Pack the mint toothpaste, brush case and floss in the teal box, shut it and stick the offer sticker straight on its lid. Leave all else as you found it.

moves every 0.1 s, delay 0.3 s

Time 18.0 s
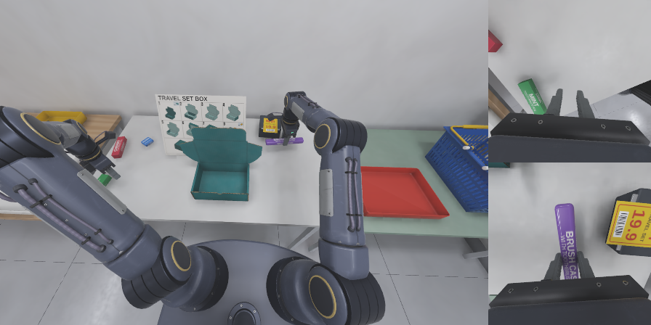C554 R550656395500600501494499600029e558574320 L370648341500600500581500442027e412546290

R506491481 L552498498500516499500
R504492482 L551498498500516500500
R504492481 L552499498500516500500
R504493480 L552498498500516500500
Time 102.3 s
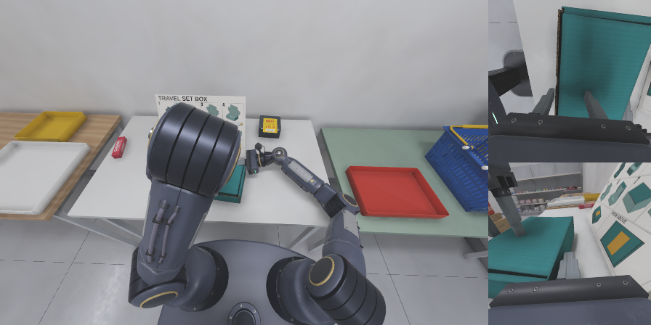C554 R483666367404527499499501600000e590654309 L472658333500600502516498599058e485540282

hold
hold
hold
hold
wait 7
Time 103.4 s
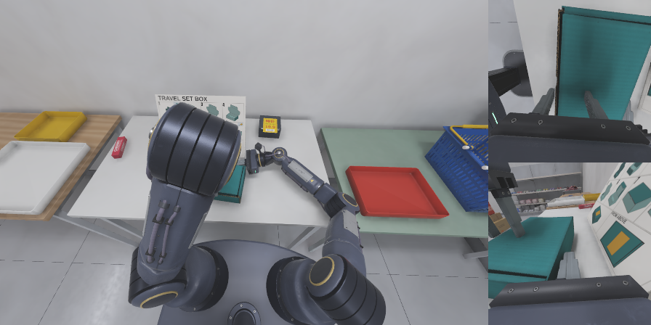C554 R483666367404527499499501600000e590654309 L472658333500600502516498599058e485540282

hold
hold
hold
hold
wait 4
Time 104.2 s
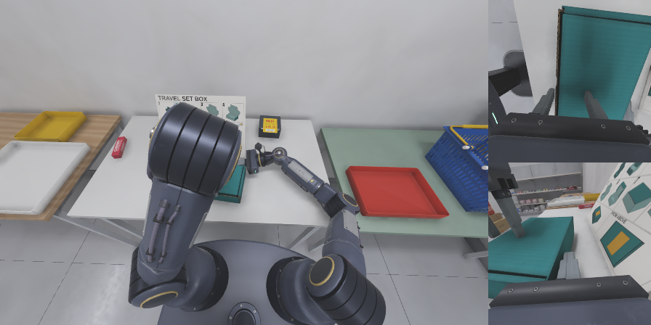C554 R483666367404527499499501600000e590654309 L472658332500600502516498599058e485540282

hold
L499504499
hold
hold
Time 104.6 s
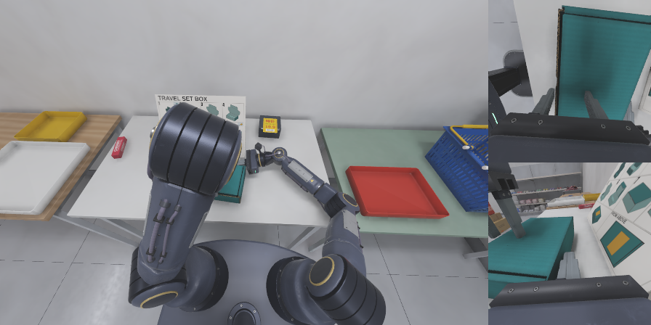C554 R483666367404527499499501600000e590654309 L472658332500600502516498599058e485540282

hold
hold
hold
hold
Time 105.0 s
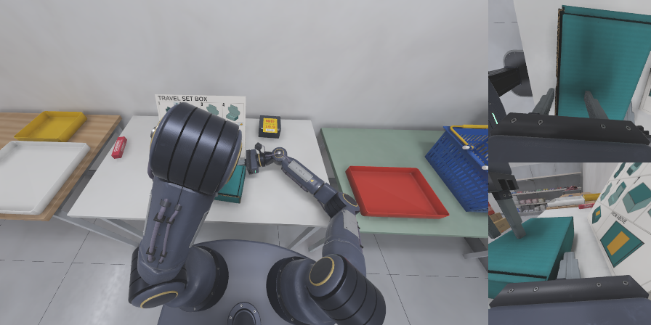C554 R483666367404527499499501600000e590654309 L472658332500600501516499599058e485540283

hold
L499501499504500499500
L499500498509500499500
L499501498512500498500
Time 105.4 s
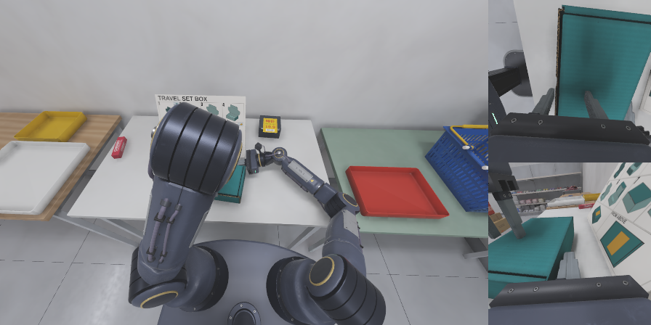C554 R483666367404527499499501600000e590654309 L472659332500600501516499599058e485541283

L500501498512500498500
L500501501509500498500
L501499504505500499500
L501499505
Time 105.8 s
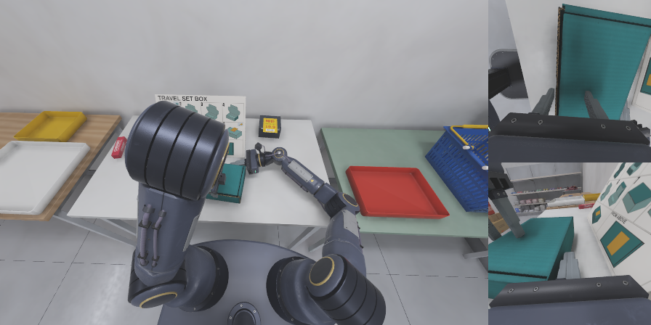C554 R483666367404527499499501600000e590654309 L472659332502599514515485598059e481538280

L501500505
L500500505
L499500504
hold
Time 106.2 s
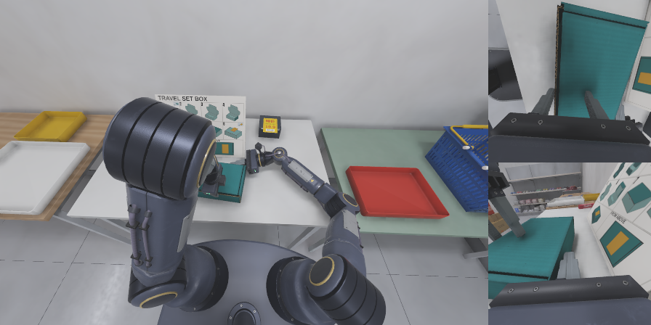C554 R483666367404527499499501600000e591654309 L472659333503598520515479597060e478536279

L500499502
hold
L500499501
hold
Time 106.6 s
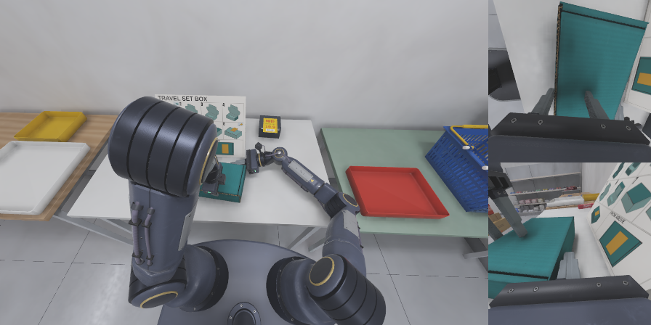C554 R483666368404527499499501600000e591654309 L472659334503598520515480597060e478537280

hold
R510499497 L500495498
R524497498 L499491496
R538494500 L500484496500500500500
R545492501501500499500 L500479498499500501491
R546490503502502497500 L500477501497500501500
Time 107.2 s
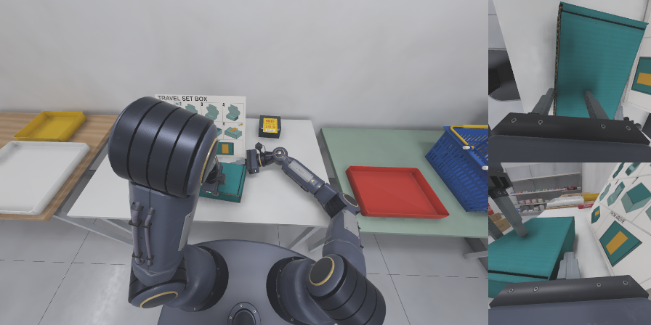C554 R485666367404527499499501600000e592654308 L472659334503598520515479597059e478537279

R543489505505505495500 L499477503496500501481
R536487507507508492500 L496479504496500501500
R532484508509510490500 L495479506496500501485
R528482509510510489500 L493481509495500500500
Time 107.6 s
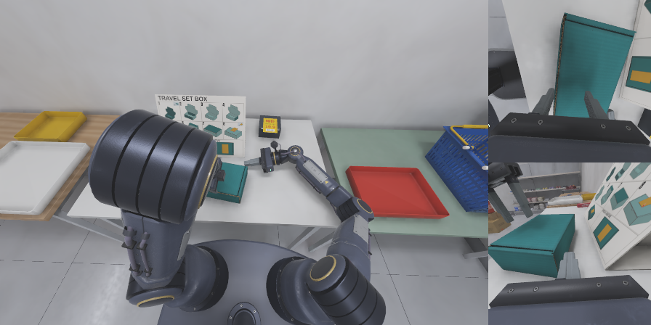C554 R502663368404529501500499600000e601652302 L472651334502598519516481597059e479535272

R527482509510510489500 L492482512496500500492
R523483509509510489500 L491485513496500501500
R520485509509511489514 L491486513496500501492
R517487510511510489506 L490487514497500501500
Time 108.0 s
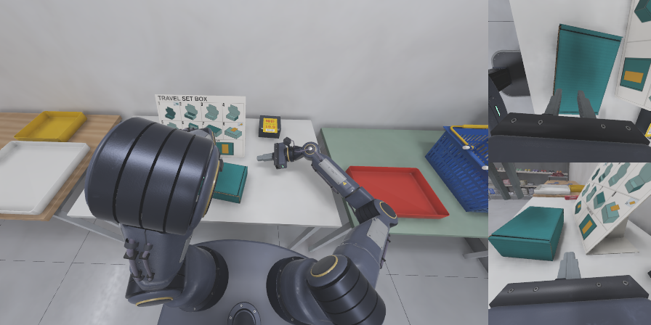C554 R517657372410541517513486598000e612643297 L470642337502599512516488598030e479535270

R516489510512509490508e511469494 L490488515497500500495
R515490511512508489500 L490489515497500500500
R515491511512508489509 L489491515497500501500
R513490511512508489500 L491493514497500501500
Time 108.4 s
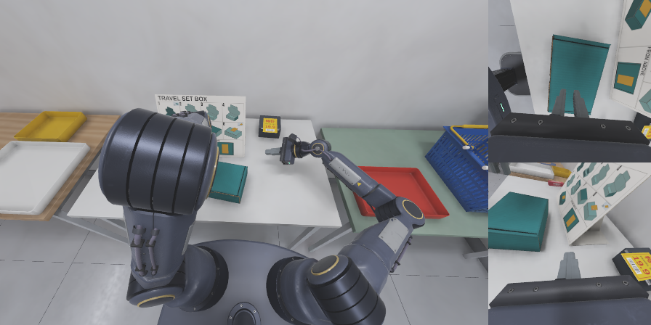C554 R526651376422550536523470592000e619630293 L467636343500600507516493598014e479536274

R513490512512508490512 L493494512498500500492
R511491513512508489500 L494495509499500500500
R510493513512508489503e497475502 L495497507499500500500
R508494513512508489500
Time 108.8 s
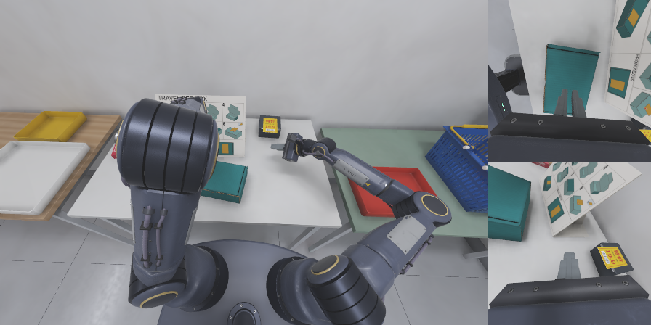C554 R532647381436554554528450582001e623615291 L463632350499600502516498599008e478537281

R506495513512507489500
R504496513513506490500
R503498514515504490505
R503499515515503490500
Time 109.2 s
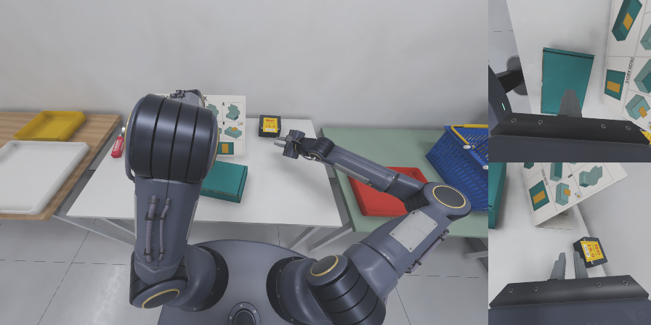C554 R537643386451552570527433569015e622604291 L461630353499600500516500599000e478538284

R503500516515504490500
R501501516515504490500 L499499499
R500502515515503490504e490537507
R499502513513503491500
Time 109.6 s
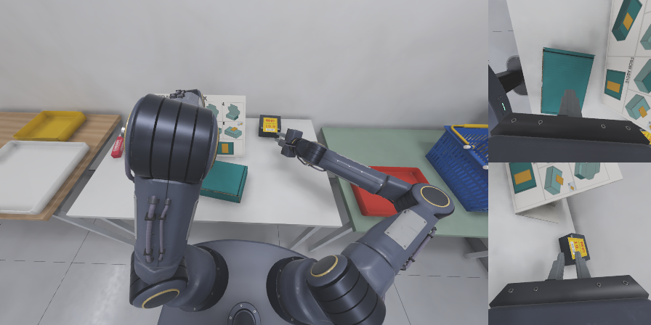C554 R538643392463543582519417552020e620613294 L461630353499600500516500599000e478538284

R499503511511503492500
R498502509509502494500
R498502506506501496500
R499500502503500498500
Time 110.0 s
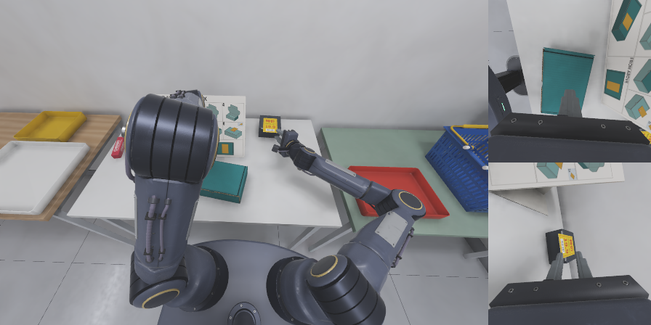C554 R539645399472530591509406533024e617628297 L461631353499600500516500599000e478538284

hold
hold
R499504502501499500500
R499510505502498500503
